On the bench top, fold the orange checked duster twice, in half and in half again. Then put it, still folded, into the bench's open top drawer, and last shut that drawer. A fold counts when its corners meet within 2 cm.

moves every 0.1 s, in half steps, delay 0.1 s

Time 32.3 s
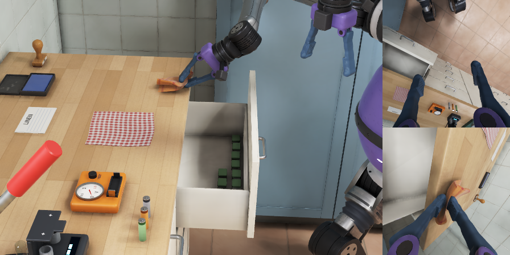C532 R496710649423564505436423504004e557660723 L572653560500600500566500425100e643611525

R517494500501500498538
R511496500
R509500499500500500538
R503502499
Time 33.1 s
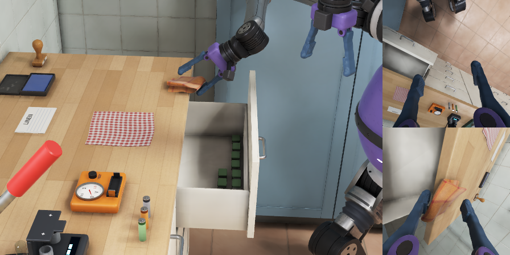C532 R498710649423564505436423504066e558661724 L572653560500600500566500425100e643611525

hold
R513508498500502500508
R530514498500506500494
R544508501501514498500
R554500502499520496472
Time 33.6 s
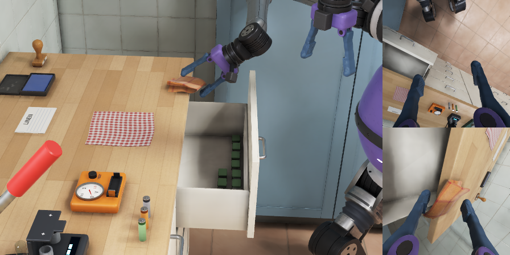C532 R503711649424564508436423506074e556660722 L572653560500600500566500425100e643611525

R558502504499522496500
R551508505499522496488
R535518508499516496500
R519524511501508498500
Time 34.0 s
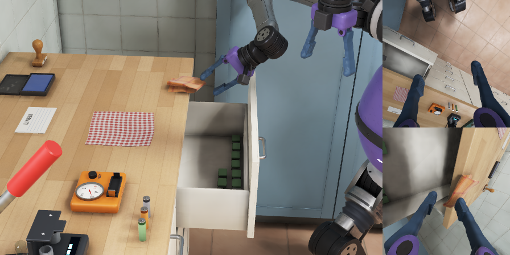C532 R514712650428567519436425517038e552659718 L572653560500600500566500425100e643611525

R508518507
hold
hold
hold
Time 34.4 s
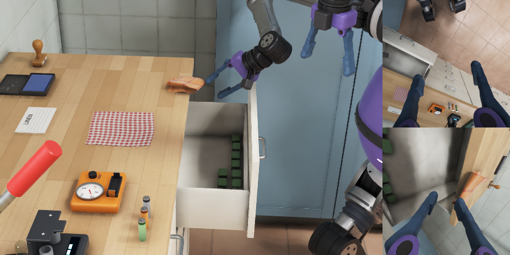C532 R516715651429567520436426518038e552659718 L572653560500600500566500425100e643611525

R487486493500500500504
R475474487
R462482489
R456498493500500500491
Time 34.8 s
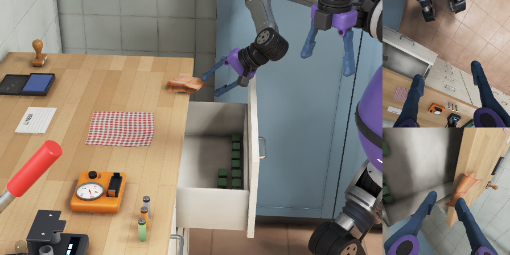C532 R511712649429567521436426518042e551658716 L572653560500600500566500425100e643611525

R466504499
R483504500500500500479
R489498502
R489494502
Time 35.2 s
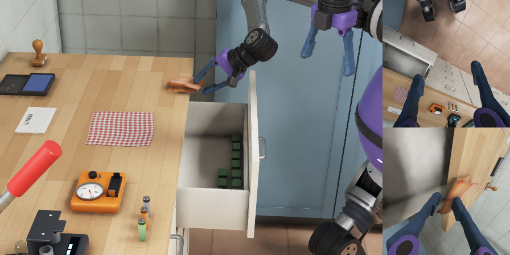C532 R506712649429567521435426518021e550658716 L572653560500600500566500425100e643611525

R490496503499496502500
R493498502499492502500
R491500501500488500500
R487500502500486500500
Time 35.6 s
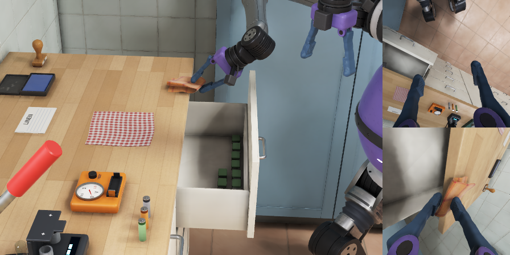C532 R504712649427567517435426515021e552659718 L572653560500600500566500425100e643611525

R486500504500488500497
R487500502500488500500
R491500501500492500500
hold
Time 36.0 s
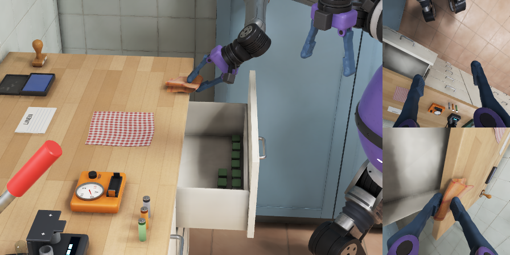C532 R501712650426567511434426509018e556660722 L572653560500600500566500425100e643611525

hold
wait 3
R509500499500500500520
R518498498499500497537
R520492498497498490500
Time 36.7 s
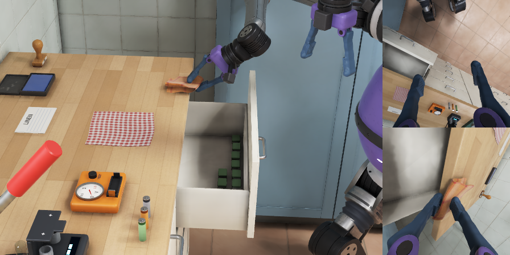C532 R502712650427567510434426509018e556660722 L572653560500600500566500425100e643611525

R519486500498496482500
R514486503499496474500
R503486503497496467500
R499486504495496466500
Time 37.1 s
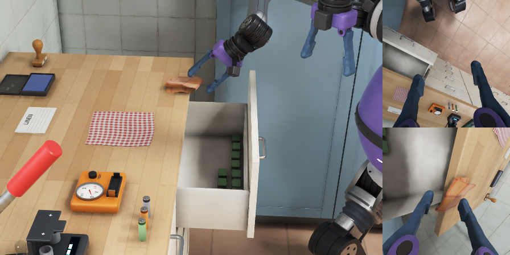C532 R506709650438578508423437509055e558660724 L572653560500600500566500425100e643611525

R500484506497496467500
R499486508497498467500
R497490508497498467500
R493494508497498467500
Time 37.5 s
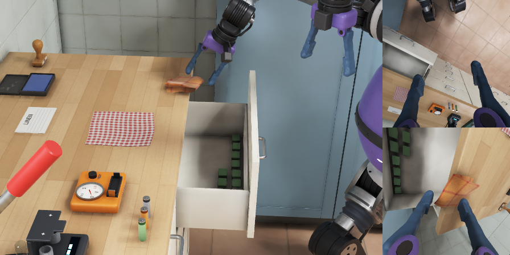C532 R505706652459591504409459508055e558659724 L572653560500600500566500425100e643611525

R492498512497498465500
R491500514497498465500
R489500513499500468500
R489500513499500468500
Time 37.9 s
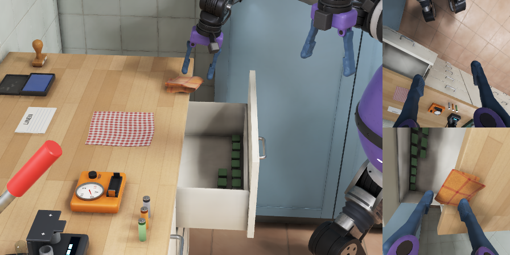C532 R504705654485599501401485507055e554658720 L572653560500600500566500425100e643611525

R492500512498500470500
R492504510499500474500
R494512506498500482500
R497520503499498491500
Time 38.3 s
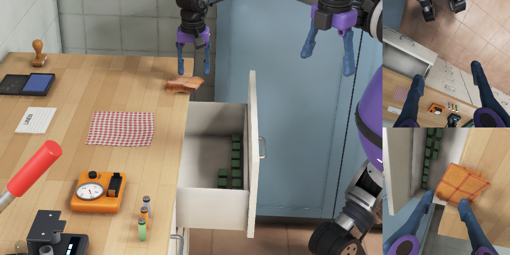C532 R502706656506600500400506507055e551656716 L572653560500600500566500425100e643611525

R495526502
R480518503e493490491 Le500500500
R465506503
R459500502
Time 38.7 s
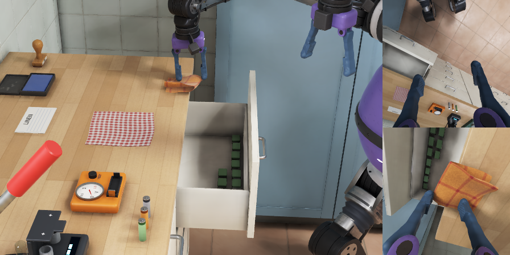C532 R498710657509600499401509506055e549654714 L572653560500600500566500425100e643611525

R461502503
R476500502
hold
hold
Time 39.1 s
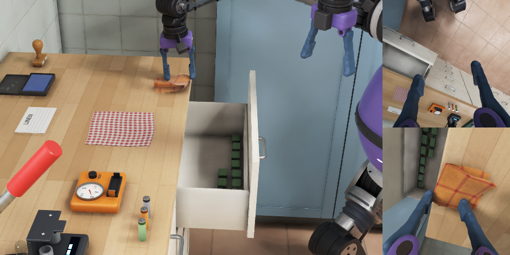C532 R492710657509600499401509506055e547653711 L572653560500600500566500425100e643611525

hold
hold
hold
R496502501500500500490
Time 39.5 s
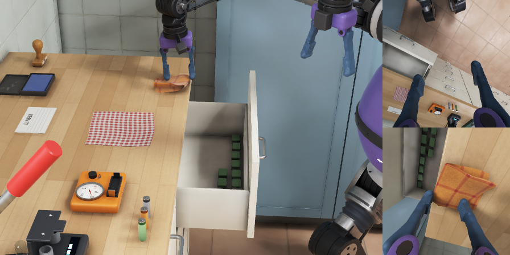C532 R492710657508600499401508506055e547653711 L572653560500600500566500425100e643611525

R493502502501500498490
R494502500501500498490
R494502500499500497490
R493502502499500497490
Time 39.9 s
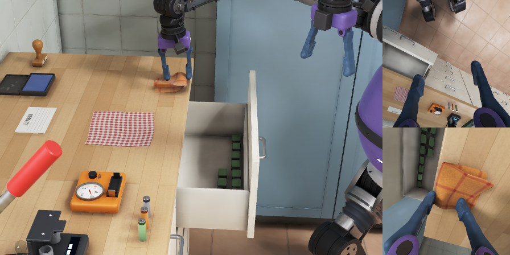C532 R490710658510600499401510506040e546653710 L572653560500600500566500425100e643611525

R494502500501500496490
R496502501501500496500
R496502501
hold
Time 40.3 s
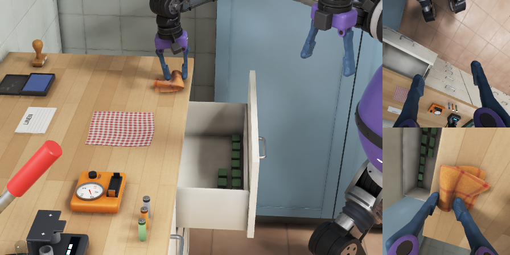C532 R489710658512599499401512506031e545652709 L572653560500600500566500425100e643611525

R498502499499502504500
R497504501502502513500
R497506501502500524500
R498502499501500532500
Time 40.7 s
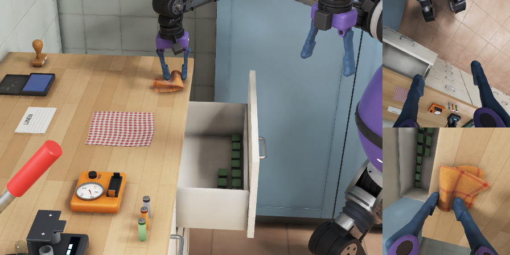C532 R489711658502600500400502507031e547654712 L572653560500600500566500425100e643611525

R500498500503500535506
R497494501503500535500
R496492501503500535517
R494490500501500532500
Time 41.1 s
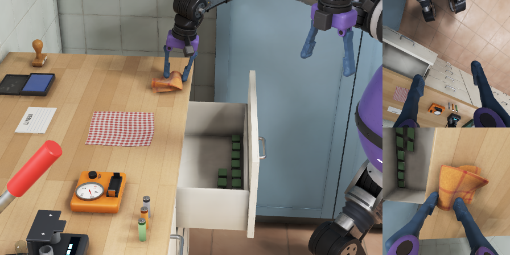C532 R488710658475597502403475507047e553657719 L572653560500600500566500425100e643611525

R492490499501500528500
R494494500501500515500
hold
hold
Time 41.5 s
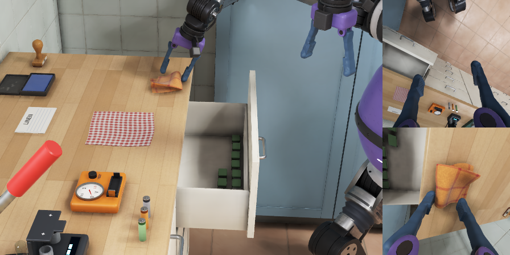C532 R487708658463593502407463507047e555658721 L572653560500600500566500425100e643611525

hold
R511490498502500511482
R520480497502500524470
R517476500501500528500
R506482500501500526472
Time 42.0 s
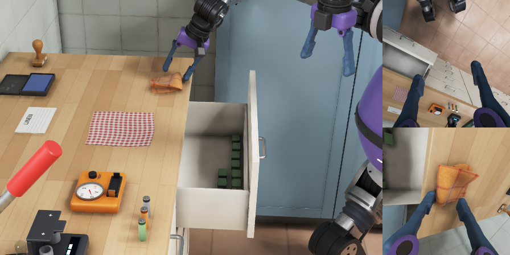C532 R490705657452588503412452506035e559660724 L572653560500600500566500425100e643611525

R496500501503500522500
R489516500502500518500
R485522501500500511500
R485522501
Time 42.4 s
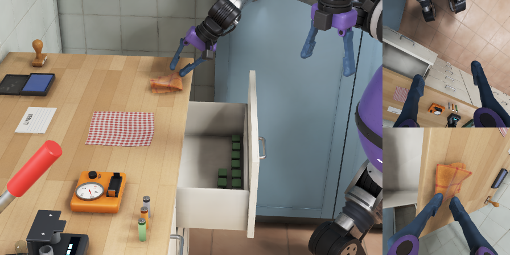C532 R489706658439579504421439505016e560661726 L572653560500600500566500425100e643611525

R489520500
R493516502499500497500
R495514502499500485500
R495514502498500470504
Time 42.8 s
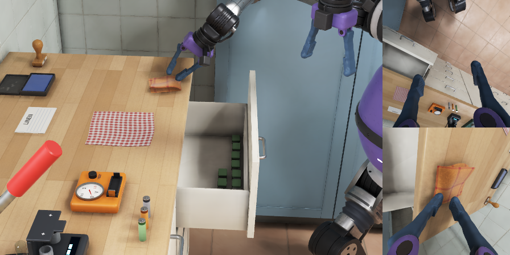C532 R487709658440580504420440506015e559660725 L573652560500600500566500425100e643611525

R493514502499500461500
R495514502499500461500
R497514501499500461500
R497514501499500461506
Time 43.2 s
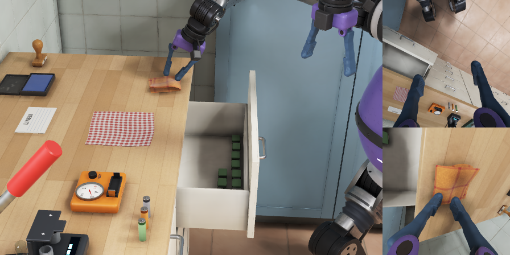C532 R486709658463593502407463506018e554658719 L573653560500600500566500425100e643611525

R497514501498500463500
R499514502497500465500
R499512502497500478500
hold
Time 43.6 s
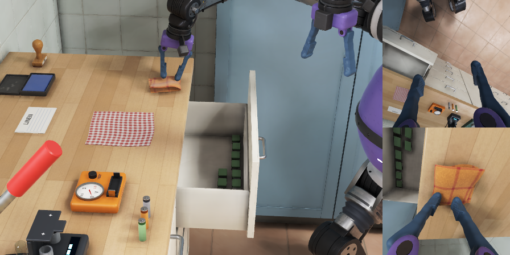C532 R485710658488599501401488507024e549655714 L572653560500600500566500425100e643611525

R502510501501500498500
hold
R502510501501500496500
R502510501501500485500e489490483
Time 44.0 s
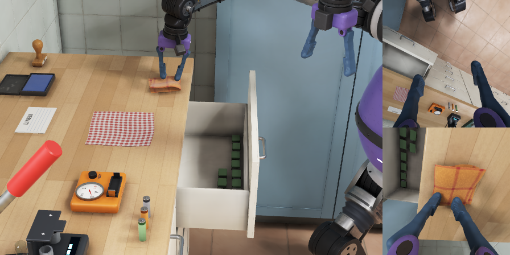C532 R485710658489599500401489507023e548655713 L573653560500600500566500425100e643611525

R502510501499500474503e480482472
R502506501498500470500
R506502502498500470516
R515500501499500474500
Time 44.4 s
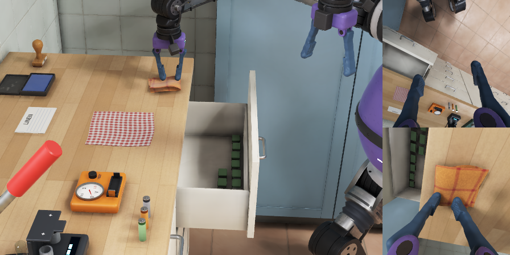C532 R486710658508600499401508507030e544652707 L572653560500600500566500425100e643611525

R523500500500500483505
R530502498
R537504498
R539506499
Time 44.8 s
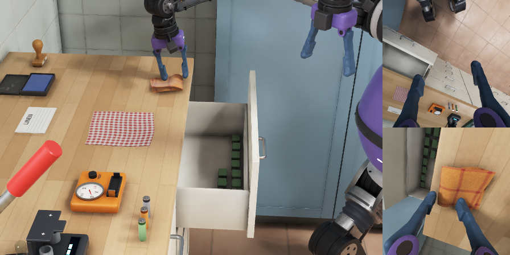C532 R491709657517599499402517507043e545652708 L572653560500600500566500425100e643611525

R537506498500500500505
R537506498499500502500
R537504498501498503508
R529490495502498513500
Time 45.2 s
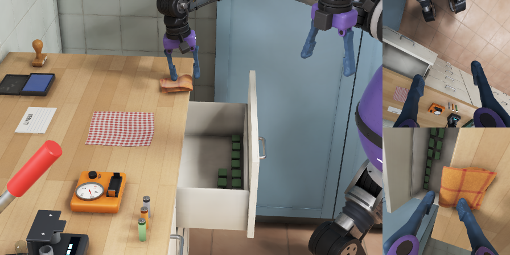C532 R498709657514599499401514507053e549654714 L572653560500600500566500425100e643611525

R519480494501500528500
R512482489503500535500
R508492488503500535500
R505500487503500535500
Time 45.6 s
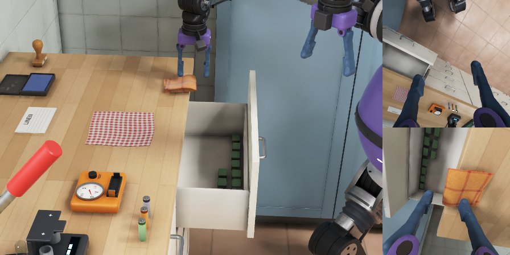C532 R502706655493600501400493507056e554657720 L572653560500600500566500425100e643611525

R505502487503500535500
R507502487502500537500
R507502487502500537497
R504508489503500535500
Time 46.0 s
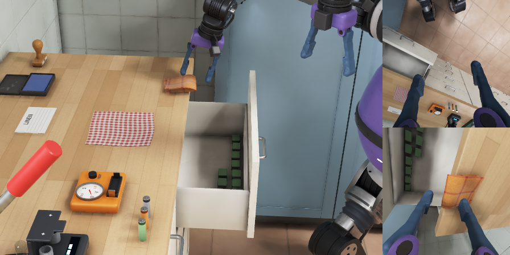C532 R503707652465594502407465506056e558659723 L572653560500600500566500425100e643611525

R503510491503500535496
R501510492502500537500
R501512492504500537496
R498514493504500537500
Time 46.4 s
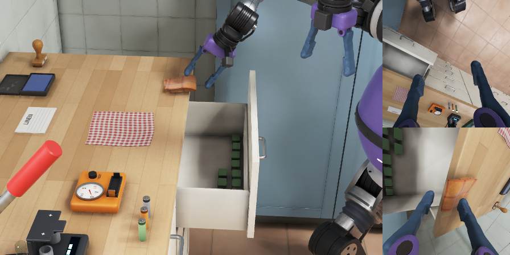C532 R504709650441580504420441506049e559660725 L572653560500600500566500425100e643611525

R496516494503500535500
R497510497501500522500
hold
hold
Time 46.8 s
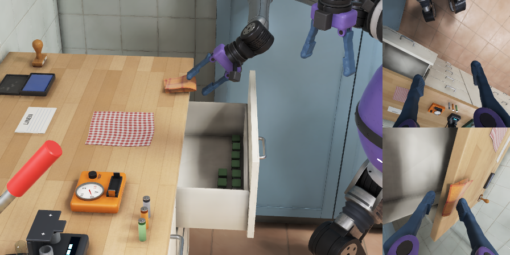C532 R503711649426567505433426505048e558660724 L572653560500600500566500425100e643611525

R495504502500500500488
R491508501500500500474
R489508500
R489502500500500500473
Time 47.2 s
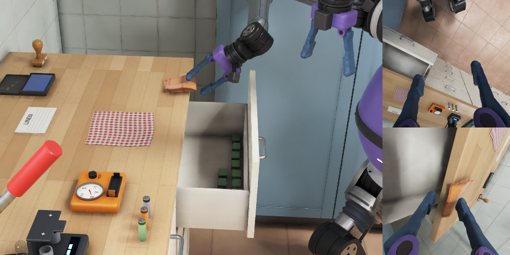C532 R502712649426567505434425505025e558660723 L572653560500600500566500425100e643611525

R489498502
R489496502500500500495
R489496500
R491498501
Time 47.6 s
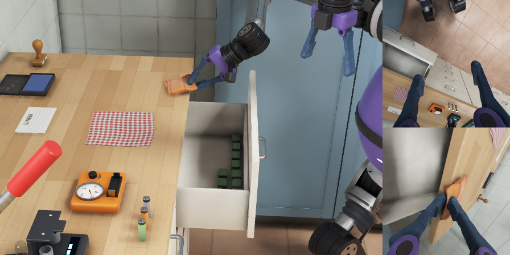C532 R500711650425566505434425505005e558660723 L572653560500600500566500425100e643611525

R494500500
hold
R500500500500500500490
hold
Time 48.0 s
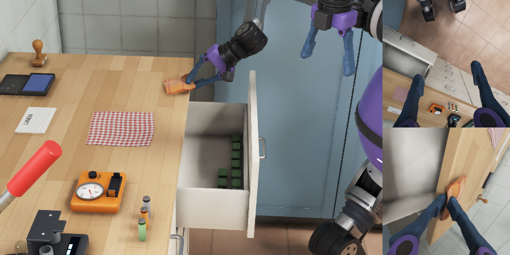C532 R499711650426567505434425505004e558660723 L572653560500600500566500425100e643611525

hold
hold
hold
hold
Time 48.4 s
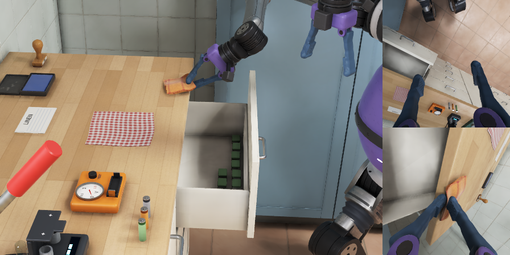C532 R499711650426567505434425505004e558660723 L572653560500600500566500425100e643611525

hold
hold
R503498499499500497500
R520484498499500485500
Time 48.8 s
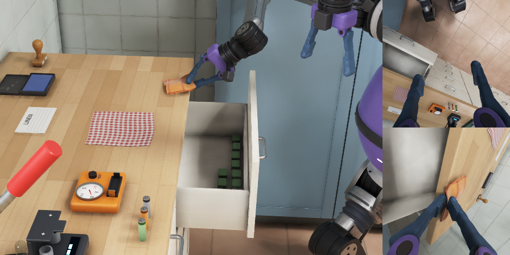C532 R499711650426567505433426505004e558660723 L572653560500600500566500425100e643611525

R539470497499500474500
R546474497497500467500
R543488498497500465500
R537506498497500465500
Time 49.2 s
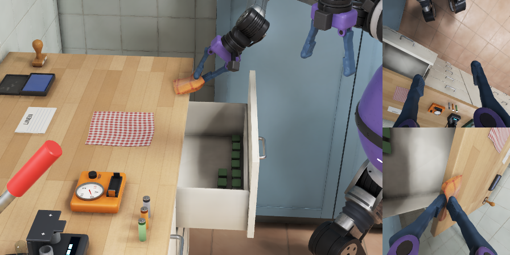C532 R507706649440580504420440506004e559660725 L572653560500600500566500425100e643611525

R533524497497500465500
R522542497498500470500
R511562500500500477500
R500582500499500485500
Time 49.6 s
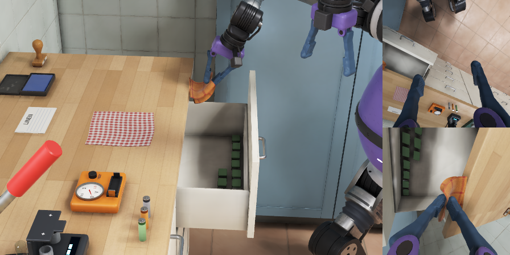C532 R513713649461592503408461506003e558660723 L572653560500600500566500425100e643611525

R494598500498500489500
R489604500499500491500
R487598502498500493500
R491560501
